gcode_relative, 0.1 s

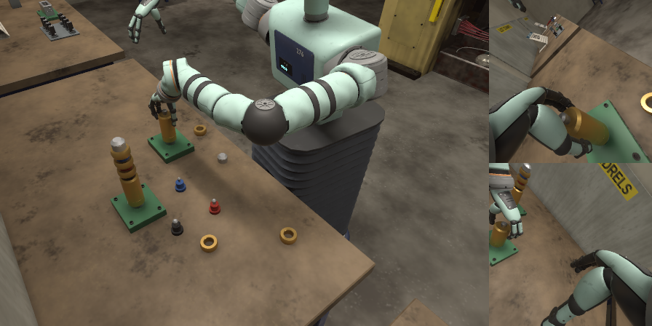R 424 -319 269, -1 0 -100, 98 20 0, 81, tips 13 -10 103, 18 89 104, 3 89 105. L 478 -100 112, 0 1 -100, -38 93 1, 51, tips 13 -7 105, 20 -71 105, 5 -71 105. Base. Camera 691 733 705, -37 -63 -68, -87 50 0

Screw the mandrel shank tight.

T2 G91 G1 X-0.5 Y-0.1 Z-0.3 A-0.2 B0.4 C11.0 S50.5
